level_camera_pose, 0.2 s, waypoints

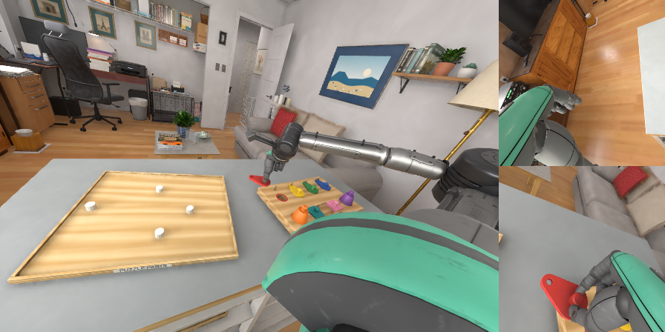R 128 311 514, -1 100 1, 12 -1 99, 6, tips 15 31 124, 16 60 125, 7 45 63, -10 43 56, -22 42 51. L -391 29 -84, 0 100 0, 81 0 -58, 96, tips 15 12 123, 21 -106 124, 4 -106 125, -13 -107 122, -28 -104 102. Base. Head -55 20. Camera 414, 10 47 87, 98 -21 0
R532578378499600501512499599006t500500500i500500500m500500500r500500500l500500500 L402507229500600500581500442096t500500500i500500500m500500500r500500500l500500500 B500500500 E500500

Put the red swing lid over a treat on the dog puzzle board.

R540579378499600500549500587000t501510497i501491497m500500501r500499500l501500501
